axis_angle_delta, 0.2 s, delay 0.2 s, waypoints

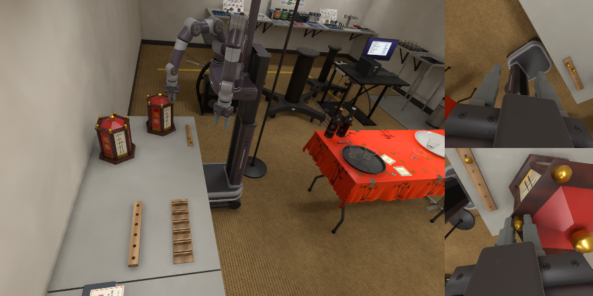R 397 2 236, 1 0 -100, 100 -9 1, 17. L 145 425 341, 0 0 -100, 70 -71 0, 56. Base. Camera 435 1521 1105, -22 -74 -63, -98 18 13

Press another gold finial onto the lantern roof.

right position: 0.0 -0.1 0.4; rotation: 0.54 0.81 0.20 0.3; gripper: 0.0
left position: 0.1 0.0 0.0; rotation: -0.37 0.90 -0.22 0.3
base: -0.1 -0.1 0.0
